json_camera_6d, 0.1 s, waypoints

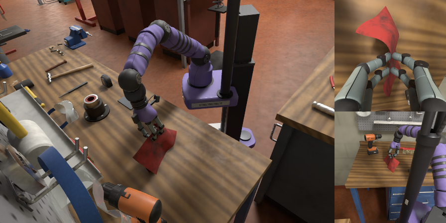R -53 93 847, 28 78 56, 76 17 -63, 0, tips 18 -3 146, 18 12 146, -18 7 146, -18 -7 146. Camera 1618, -11 -72 -68
{"arm": {"position": [-0.053, 0.093, 0.847], "rotation": [0.587, -0.601, 0.543, 0.758, 0.173, -0.629], "gripper": 0.000, "thumb": [0.018, -0.003, 0.146], "index": [0.018, 0.012, 0.146], "middle": [-0.018, 0.007, 0.146], "ring": [-0.018, -0.007, 0.146]}}

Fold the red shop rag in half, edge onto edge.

{"arm": {"position": [-0.070, 0.092, 0.865], "rotation": [0.585, -0.601, 0.545, 0.750, 0.145, -0.645], "gripper": 0.000, "thumb": [0.018, 0.029, 0.123], "index": [0.018, -0.033, 0.113], "middle": [-0.018, -0.038, 0.111], "ring": [-0.018, 0.037, 0.111]}}
